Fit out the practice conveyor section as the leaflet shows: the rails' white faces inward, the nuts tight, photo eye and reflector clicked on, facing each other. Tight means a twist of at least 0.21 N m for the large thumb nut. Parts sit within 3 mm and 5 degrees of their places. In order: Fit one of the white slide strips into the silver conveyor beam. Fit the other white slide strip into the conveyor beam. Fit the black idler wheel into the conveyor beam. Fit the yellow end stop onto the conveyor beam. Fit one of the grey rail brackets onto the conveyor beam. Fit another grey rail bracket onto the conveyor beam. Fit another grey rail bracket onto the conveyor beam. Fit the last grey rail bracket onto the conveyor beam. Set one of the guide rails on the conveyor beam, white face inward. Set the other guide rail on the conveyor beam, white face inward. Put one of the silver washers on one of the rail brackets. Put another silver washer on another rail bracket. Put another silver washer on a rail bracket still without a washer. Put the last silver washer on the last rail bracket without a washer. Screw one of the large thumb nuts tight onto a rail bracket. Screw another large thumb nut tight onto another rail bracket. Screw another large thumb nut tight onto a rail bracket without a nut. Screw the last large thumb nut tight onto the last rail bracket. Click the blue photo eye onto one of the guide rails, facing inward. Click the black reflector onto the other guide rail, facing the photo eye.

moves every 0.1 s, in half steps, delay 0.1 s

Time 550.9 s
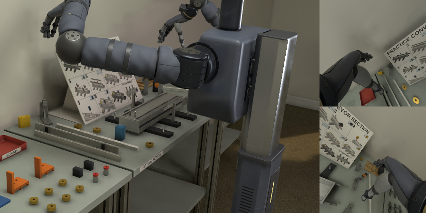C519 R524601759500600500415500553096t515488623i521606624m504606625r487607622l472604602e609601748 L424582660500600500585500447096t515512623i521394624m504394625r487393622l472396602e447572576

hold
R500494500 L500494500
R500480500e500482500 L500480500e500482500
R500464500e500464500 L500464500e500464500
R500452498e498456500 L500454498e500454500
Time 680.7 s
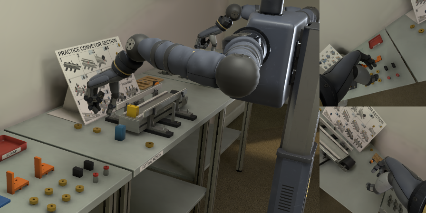C519 R559611757499600500404499528022t515521624i515573625m507544574r490540566l479539560e660561742 L469611561499600501594501467021t515472625i524435625m506436625r490460566l479461560e545562494

B540499494
L508496496 B525499495
L512494494500500502500
hold
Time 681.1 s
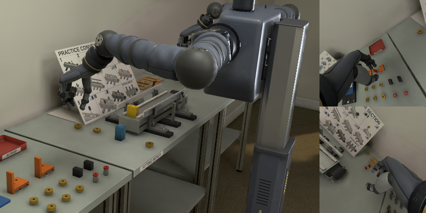C519 R542612765501600500404501529022t515521624i515573625m507544574r490540566l479539560e646561748 L450612571501600500594499466021t515472625i524435625m506436625r490460566l479461560e528562502

hold
hold
hold
hold
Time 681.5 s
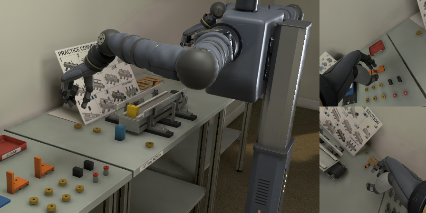C519 R545611765500600500405500530022t515521624i515573625m507544574r490540566l479539560e647561748 L452611571500600500594500465021t515472625i524435625m506436625r490460566l479461560e528562502

hold
hold
hold
hold
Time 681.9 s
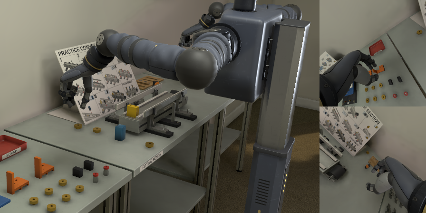C519 R544611765500600500404500529022t515521624i515573625m507544574r490540566l479539560e647561748 L451612571500600500594500466021t515472625i524435625m506436625r490460566l479461560e528562502

Ri500501500 B500500500
Rt500494501i500507501
Rt500483502i500519502
Rt500473500i500527499
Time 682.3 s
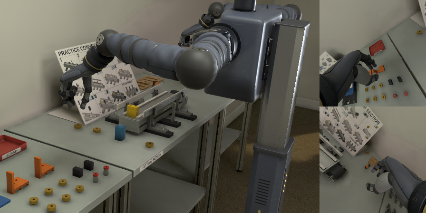C519 R544612765500600500404500529024t515520624i515575626m507544574r490540566l479539560e647561748 L451612571500600500594500466021t515472625i524435625m506436625r490460566l479461560e528562502

Rt500473498i500524497
hold
hold
hold
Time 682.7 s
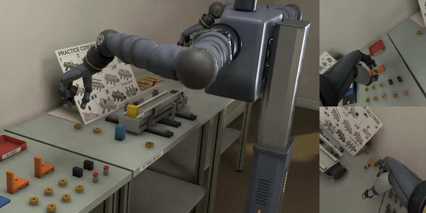C519 R544611765500600500404500529068t515491624i515604624m507544574r490540566l479539560e647561748 L451612571500600500594500466021t515472625i524435625m506436625r490460566l479461560e528562502

hold
hold
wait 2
R486510510
R468520521500502500500
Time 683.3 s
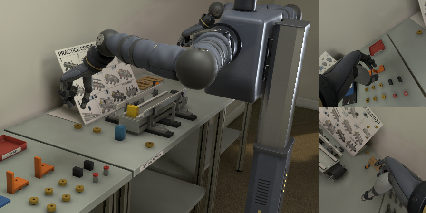C519 R544611765500600500404500529071t515488623i515605624m507544574r490540566l479539560e647561748 L451612571500600500594500466021t515472625i524435625m506436625r490460566l479461560e528562502

R449534535500504500500
R433544549500504500500
R423550554500506500500
R419554554500508500500
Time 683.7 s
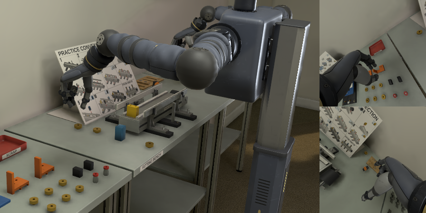C519 R536617770500600500405500531071t515488623i515605624m507544574r490540566l479539560e636564755 L451612571500600500594500466021t515472625i524435625m506436625r490460566l479461560e528562502

R419554556502508500500
R419554556502508500500t500509502i500491502
R419554556502510500500t500516501i500484499
R419554558502510502500t500516498i500485497
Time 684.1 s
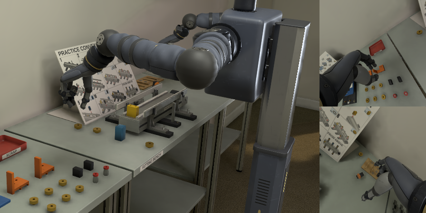C519 R516630784501600499407501537069t515489623i515603624m507544574r490540566l479539560e617571764 L451612571500600500594500466021t515472625i524435625m506436625r490460566l479461560e528562502

R417552558502508502500t500511494i500488490e406532510
R419554556502508500500t500510488i501488484e402528504
R421556556502508500500t501510485i501489487
R425558552502506502500t502512488i502490492
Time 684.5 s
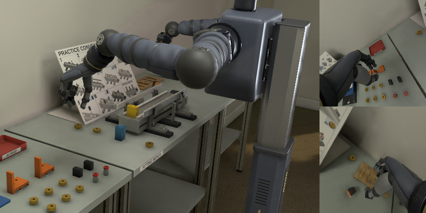C519 R499642796501600499409501542039t515508618i515582615m507544574r490540566l479539560e596578766 L451612571500600500594500466021t515472625i524435625m506436625r490460566l479461560e528562502

R435558545502506502500t501513493i501491498
R451554537t501510498i501495500
R471546523t501509499i501495500
R488536510t500504500
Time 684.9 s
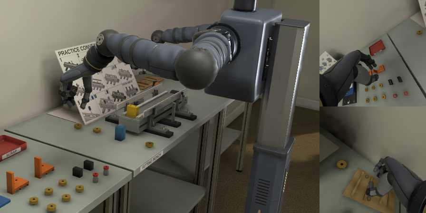C519 R485654806501600499411501546019t517523607i517570608m507544574r490540566l479539560e576586762 L451612571500600500594500466021t515472625i524435625m506436625r490460566l479461560e528562502

R496518504t499496499i500497499m500500499r500500499
Rt500497500i500497500m499500500r499500500
R500500502t501501500r499500500
Rt501503500r500500501
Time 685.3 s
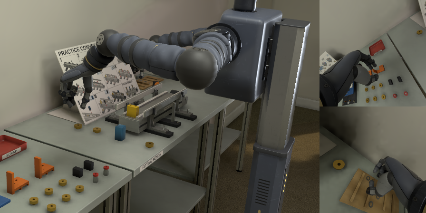C519 R483659807500600500411500546016t517524606i517566607m506544574r490540566l479539560e572589760 L451612571500600500594500466021t515472625i524435625m506436625r490460566l479461560e528562502

Rt500504500
R500500500t500502499i501497499m500500499r500500499
R500512500t499500500i500499500m501500500r500500499
R502524502t500502499i500497499m500500499l500500499
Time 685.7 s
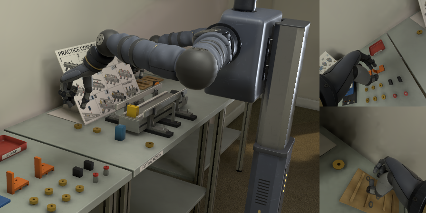C519 R483659807500600500411500546011t517528606i518565608m506544574r490540566l479539560e572590760 L451612571500600500594500466021t515472625i524435625m506436625r490460566l479461560e528562502

R502528500t500501501i499501501m500500501r500500501l500501500
R502524502500502500500
R500518500l500500501
R500510500i500501500
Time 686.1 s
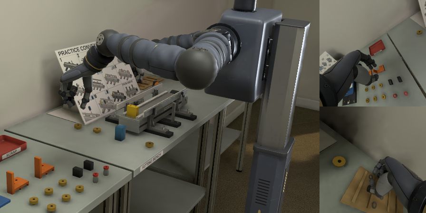C519 R483664808500600500411500546010t517529606i518564608m506544574r490540566l479539559e570592759 L451612571500600500594500466021t515472625i524435625m506436625r490460566l479461560e528562502

R500506500
hold
hold
Rt500504499i500496500
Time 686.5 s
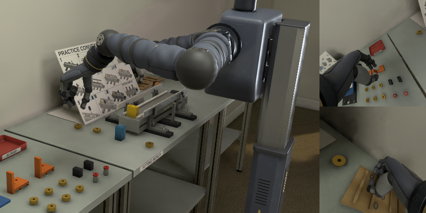C519 R483666808500600500412500547010t517529607i518565608m506544574r490540567l478539560e569593758 L451612571500600500594500466021t515472625i524435625m506436625r490460566l479461560e528562502

Rt500505499i500495500
Rt500505500
Ri500495500
Ri500496500
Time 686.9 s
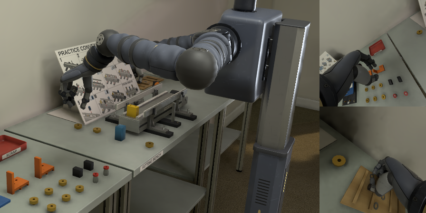C519 R483666808500600500412500547003t517534606i518561607m506544574r490540567l478539560e569593758 L451612571500600500594500466021t515472625i524435625m506436625r490460566l479461560e528562502

Ri500498501
Rt500499499i500499499m500500499r500500499l501500499
Rt501501498i501497498m500500497r500500497l501500497
hold
Rt501504498i501496499m500500497r500500497l501500497
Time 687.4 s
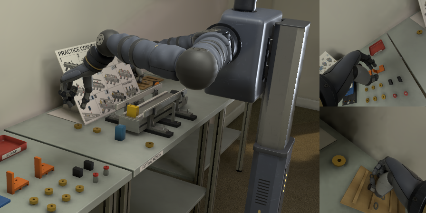C519 R483666808500600500412500547003t517533606i518559607m506544573r490540565l479539559e569593758 L451612571500600500594500466021t515472625i524435625m506436625r490460566l479461560e528562502

Rm500500497r500500497l501500497
Rm500500497r500500497
Rm500500497r500500497l500500498
Rm500500497r500500497l500501498
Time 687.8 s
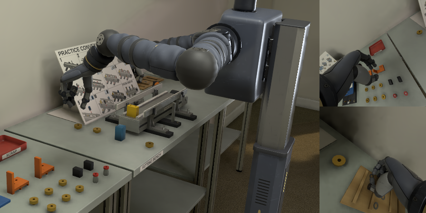C519 R483666808500600500412500547003t518533606i519559608m506544569r490540562l479539555e569593758 L451612571500600500594500466021t515472625i524435625m506436625r490460566l479461560e528562502

hold
Rm500500497r500501498
Rm500501498l500501499
hold
hold
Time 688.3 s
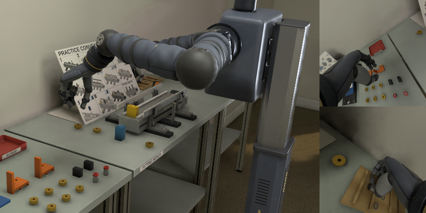C519 R483666808500600500412500547003t518533606i519559608m506544565r490540558l479541553e569593758 L451612571500600500594500466021t515472625i524435625m506436625r490460566l479461560e528562502

R500494500r499502499
R500486500
R500480500
R500478500
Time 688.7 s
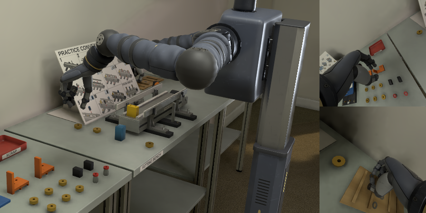C519 R483664808500600500412500547003t518534606i519559608m506545565r490542557l479541552e570592759 L451612571500600500594500466021t515472625i524435625m506436625r490460566l479461560e528562502

R500466500
R500450496500498500500e516468514
R506426486500494500500
R513406472500492500500
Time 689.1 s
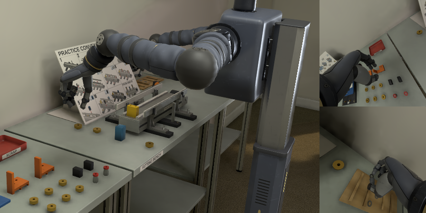C519 R483656807500600500411500546003t518534606i519559608m506545565r490542557l478541552e573588761 L451612571500600500594500466021t515472625i524435625m506436625r490460566l479461560e528562502

R523408448498486500500
R530420427498478500500
R536444409500470498500
R538466399500464498500
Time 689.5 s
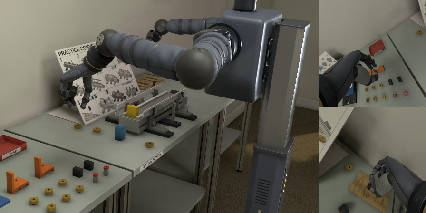C519 R488637795500600501406500534003t518534606i519559608m506545565r490542557l478541552e586579765 L451612571500600500594500466021t515472625i524435625m506436625r490460566l479461560e528562502

R540486397500460498500
R542498397500456498500
R542504395500454498500
R540504397500452498500
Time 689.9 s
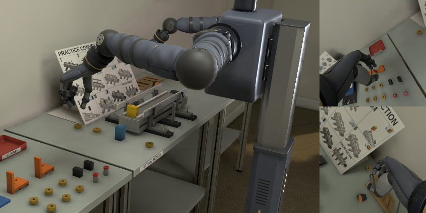C519 R496634775501600502400501509003t518534606i519559608m506545565r490542557l478541552e599577766 L451612571500600500594500466021t515472625i524435625m506436625r490460566l479461560e528562502

R538504397500450498500e526490499
R538504397500450498500t499503499i500496498
R536504397500450498500
R534506397500448498500
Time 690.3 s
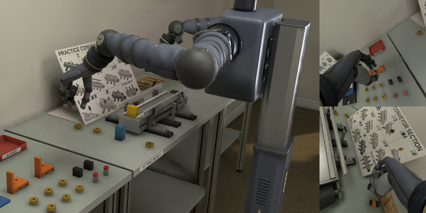C519 R506635750501600504405502469003t518534606i518558608m506545565r490542557l478541552e605575766 L451612571500600500594500466021t515472625i524435625m506436625r490460566l479461560e528562502

R532504399500446500500
R530504397500446500500
R526504397500448500500
R524504397502448500500
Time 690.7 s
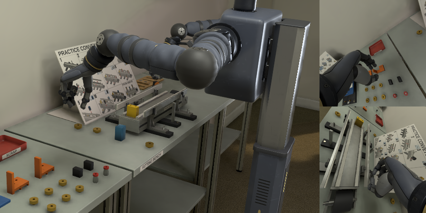C519 R513636728499600506425503434003t517533607i518558608m506545565r490542557l478541552e605576766 L451612571500600500594500466021t515472625i524435625m506436625r490460566l479461560e528562502

R522504394502448500500t501503499e456508503
R520504394502450500500m500500501e444512501
R518504394500452500500t501502499i501497498r500500501l500500501
R516504392500452500500
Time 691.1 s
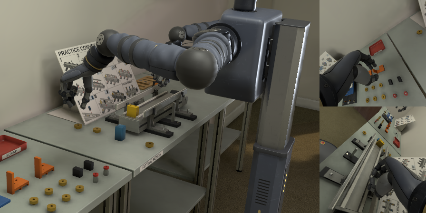C519 R517637705496600507455505411003t518533607i518558608m506545565r490542557l478541552e596578766 L451612571500600500594500466021t515472625i524435625m506436625r490460566l479461560e528562502

R510504392500454500500
R506504390502456502500
R506506388502458502500e395522472
R506510390500460502500
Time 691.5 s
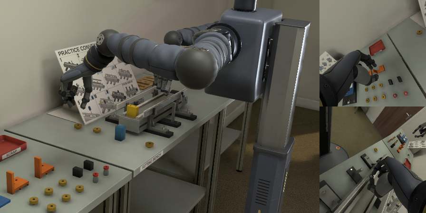C519 R520638681493600506487506401003t518533607i519558607m506545565r490542558l478541553e578585763 L451612571500600500594500466021t515472625i524435625m506436625r490460566l479461560e528562502

R506520390500464500500
R506530394500470500500
R506544414500478502500
R503554440500486502500t500504498i500496498
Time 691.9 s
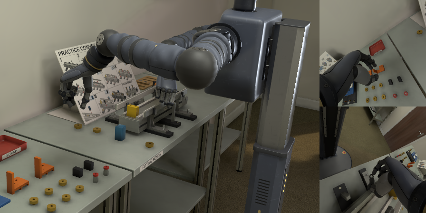C519 R521642661492600505511506401003t518533607i519558607m506545565r490542558l478541553e555591752 L451612571500600500594500466021t515472625i524435625m506436625r490460566l479461560e528562502

R505554470498492500500r500500499l501500499
R502542490m500500499
R500524500
hold
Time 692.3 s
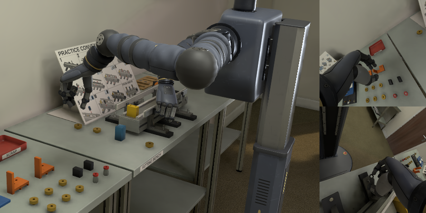C519 R521654652491600504518506402003t518533607i518558607m506545565r490542558l479541552e549599746 L451612571500600500594500466021t515472625i524435625m506436625r490460566l479461560e528562502

hold
hold
R490506504500500502500
R482512506
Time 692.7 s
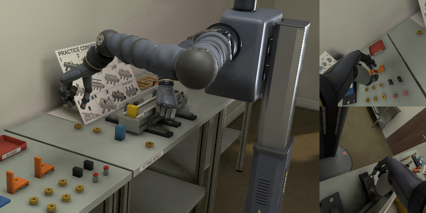C519 R521654652491599504518506402003t518533607i518558607m506545564r490542558l479541552e550599746 L451612571500600500594500466021t515472625i524435625m506436625r490460566l479461560e528562502

R482514506502500500500
R488512504
hold
hold
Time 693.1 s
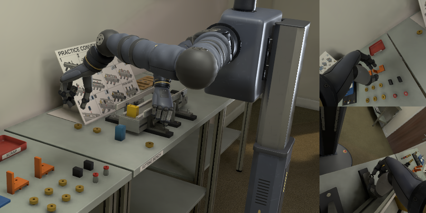C519 R518657653491599505518507402003t518533607i518558607m506545564r490542558l479541552e549600745 L451612571500600500594500466021t515472625i524435625m506436625r490460566l479461560e528562502

R500500500
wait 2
R500502500
R500504500498502500500
R500508500
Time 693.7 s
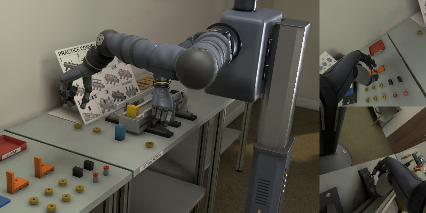C519 R517657653490599505518507402003t518533607i518558607m506545564r490542558l479541552e549600745 L451612571500600500594500466021t515472625i524435625m506436625r490460566l479461560e528562502

R500510500500500500500
R500512500
R500512500
R500512500
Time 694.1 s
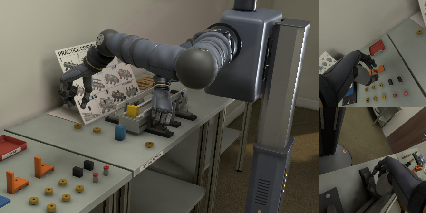C519 R517660653491599505517506402003t518533607i518558607m506545564r490542558l479541552e550601744 L451612571500600500594500466021t515472625i524435625m506436625r490460566l479461560e528562502

R500510500
R500506500
hold
hold
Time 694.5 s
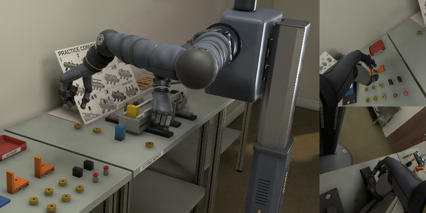C519 R517662653491599505517506402003t518533607i518558607m506545564r490542558l479541552e550602744 L451612571500600500594500466021t515472625i524435625m506436625r490460566l479461560e528562502

R500500500t499504498i500497499
Rt499502499i500498499
Rt500499500i500501500
Rt501498500i500502500
Rt501496500i500503500
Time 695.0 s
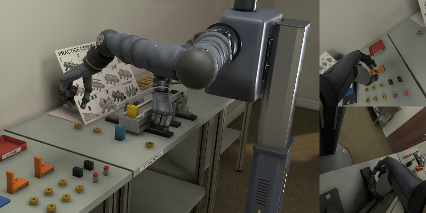C519 R517662653491599505517506402003t517533607i518558607m506545564r490542558l479541552e550602744 L451612571500600500594500466021t515472625i524435625m506436625r490460566l479461560e528562502

Rt500495500i499506500m500499503r500500502l500499502
Rt499497500i499506500m500499506r500499504l500500503
Rm500500506l500499503
Rm500500506
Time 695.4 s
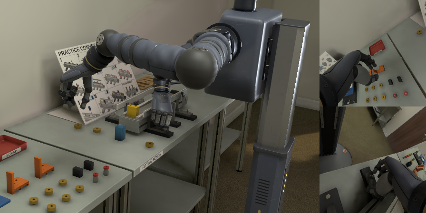C519 R517662653491599505517506402011t518528607i518564607m506544567r490541560l478540554e550602744 L451612571500600500594500466021t515472625i524435625m506436625r490460566l479461560e528562502

Rm500500504r500500502l500500502
Rm500500502r500500502l500500502
R502484500m500500501r500500502
R502462500t500501500i500499500m500500501r500499503l501499503e492476508
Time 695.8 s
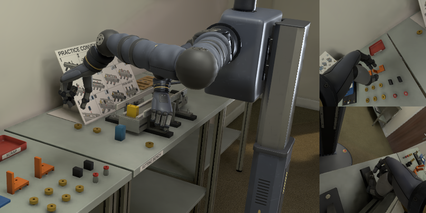C519 R517662653491599505517506402012t517528607i517566608m506544573r490541563l478540557e550602744 L451612571500600500594500466021t515472625i524435625m506436625r490460566l479461560e528562502

R498436510500502500500r500500502
R498414522500506500500r500500502
R497414548500514498500r500500501
R492430578500522498500
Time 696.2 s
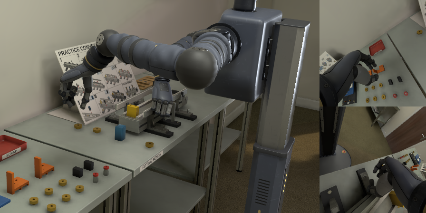C519 R517648655490599505515506401011t517529607i517565608m506543574r490541565l479539560e550595747 L451612571500600500594500466021t515472625i524435625m506436625r490460566l479461560e528562502

R490454600498528498500
R490474608498534498500
R490490610500540498500
R488498608500542498500e591474534
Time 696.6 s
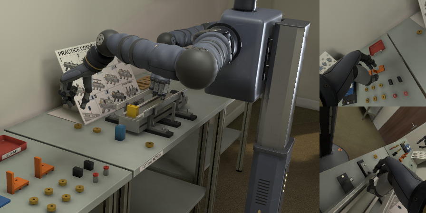C519 R515637675492600505495505400010t517529607i517565608m506544574r490540566l479539560e566587759 L451612571500600500594500466021t515472625i524435625m506436625r490460566l479461560e528562502

R488502606498544498500e587474526
R488504606498546498500
R490504606500548498500
R490502606500550498500
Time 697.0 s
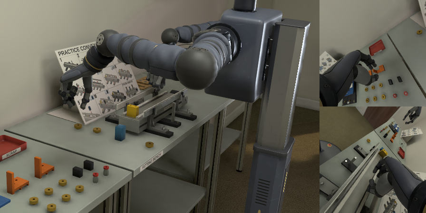C519 R513637698496600506463504407010t517529607i517565608m506544574r490540566l479539560e585582765 L451612571500600500594500466021t515472625i524435625m506436625r490460566l479461560e528562502

R490502604498550500500
R488502604498550500500
R488502604498552500500
R490502604498552500500
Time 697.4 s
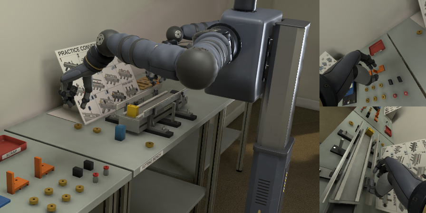C519 R510638721499600505431503428010t517529607i517565608m506544574r490540566l479539560e599579766 L451612571500600500594500466021t515472625i524435625m506436625r490460566l479461560e528562502

R490502604498552500500
R488502604500552500500
R490504602500552500500
R490504604498550500500
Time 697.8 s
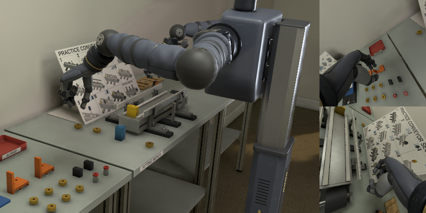C519 R508638741501600504410502456010t517529607i517565608m506544574r490540566l479539560e606576765 L451612571500600500594500466021t515472625i524435625m506436625r490460566l479461560e528562502

R490502604498550502500e504492500
R488500606500548502500e496490502
R490502606500546502500
R490502606500544502500
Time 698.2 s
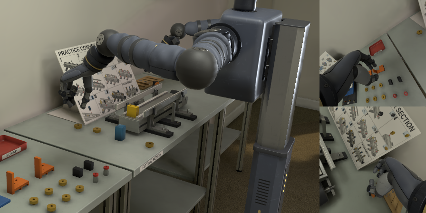C519 R506639767501600501400502497010t517529607i517565608m506544574r490540566l479539560e607575765 L451612571500600500594500466021t515472625i524435625m506436625r490460566l479461560e528562502

R490508608500542500500
R488514608500540500500
R488528606500536502500
R490544600502530502500
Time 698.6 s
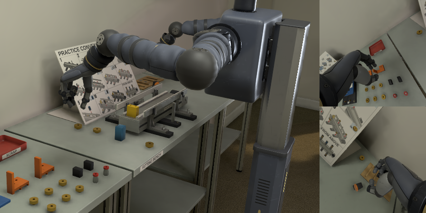C519 R504640790501600499404501529010t517529607i517565608m506544574r490540566l479539560e602577766 L451612571500600500594500466021t515472625i524435625m506436625r490460566l479461560e528562502

R492560578502522500500
R493572550502514500500
R495566526
R498552510502502500500
